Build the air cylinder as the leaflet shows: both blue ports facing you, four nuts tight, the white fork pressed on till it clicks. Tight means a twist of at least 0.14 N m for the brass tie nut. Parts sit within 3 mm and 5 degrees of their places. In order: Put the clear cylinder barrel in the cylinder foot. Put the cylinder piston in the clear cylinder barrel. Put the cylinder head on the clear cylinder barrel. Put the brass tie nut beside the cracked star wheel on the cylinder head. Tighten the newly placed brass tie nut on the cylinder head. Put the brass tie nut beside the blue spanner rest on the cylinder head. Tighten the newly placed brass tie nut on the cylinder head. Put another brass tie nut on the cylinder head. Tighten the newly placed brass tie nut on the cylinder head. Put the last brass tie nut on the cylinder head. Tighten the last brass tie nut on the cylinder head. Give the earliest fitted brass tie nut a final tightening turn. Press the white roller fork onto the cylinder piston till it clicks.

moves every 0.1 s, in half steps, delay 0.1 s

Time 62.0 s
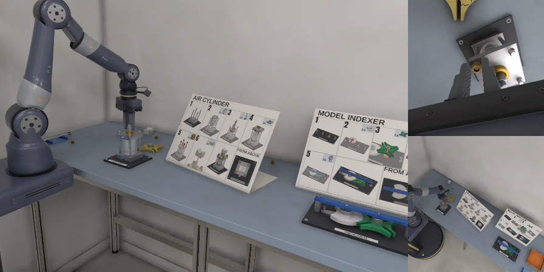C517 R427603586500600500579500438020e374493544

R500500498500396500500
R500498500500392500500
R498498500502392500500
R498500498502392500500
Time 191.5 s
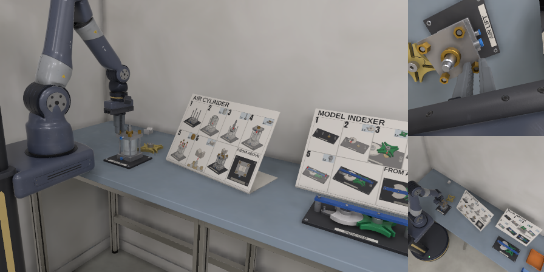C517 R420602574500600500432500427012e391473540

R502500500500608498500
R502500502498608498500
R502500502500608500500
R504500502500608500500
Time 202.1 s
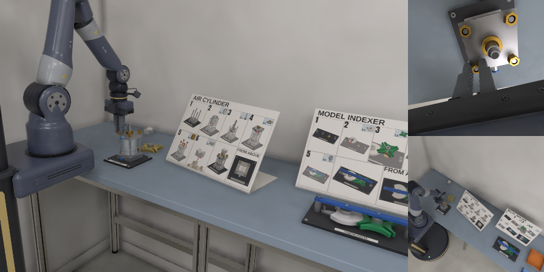C517 R420603575500600500588500452012e391473540

R500500496500498500508
hold
hold
hold
hold
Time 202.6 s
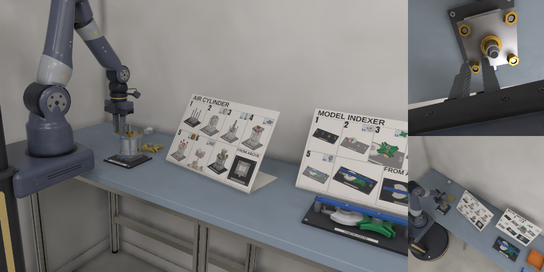C517 R420603574500600500588500453020e391473540

R502500498500462500500
R502500498500424500500
R500500500500410500500
R500498500500410500500
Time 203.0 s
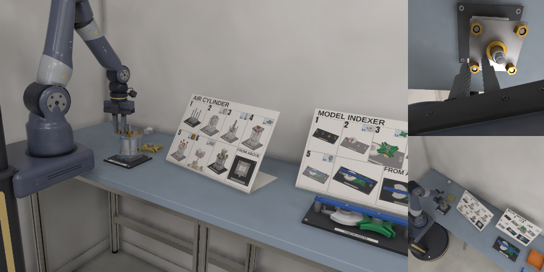C517 R420603574500600500599500488020e391473540

R500498500500410500500
R500500498500416500480
R500500498500448502500
R502500500500482500500
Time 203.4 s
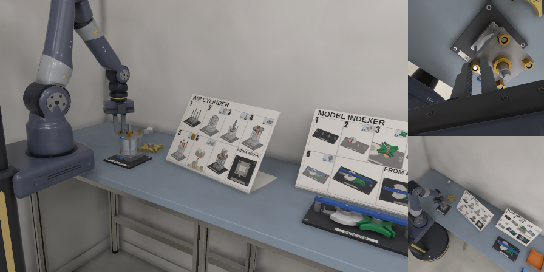C517 R420603574500600499587500550013e391473540

hold
hold
R502500500502526500500
R502500500500550500500
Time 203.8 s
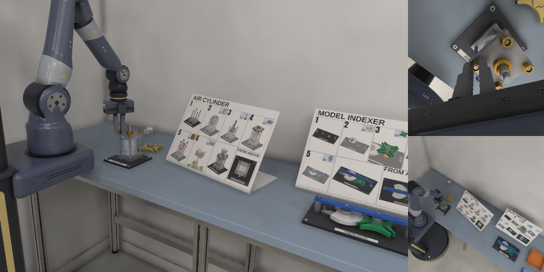C517 R420603574500600499586500551012e391473540

R502500500500558500500
R502500500500554500500
R502500500500534500500
hold
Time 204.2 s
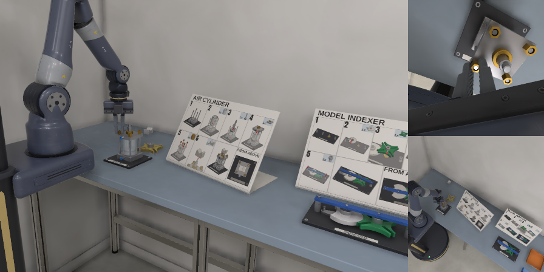C517 R420603574500600500599500515012e391473540

hold
R504500500500524500500
R504500500500548500500
R504500500500556498500
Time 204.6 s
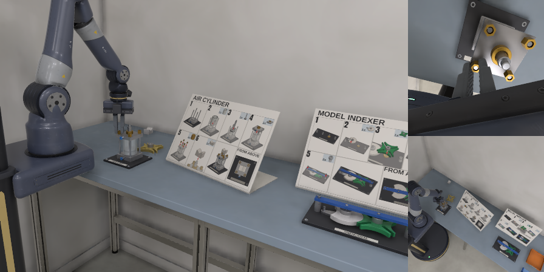C517 R420603574500600500600500501012e391473540

R504500500500556498500
R504500500500556500500
R504500500500552500500
R504500500500534498500
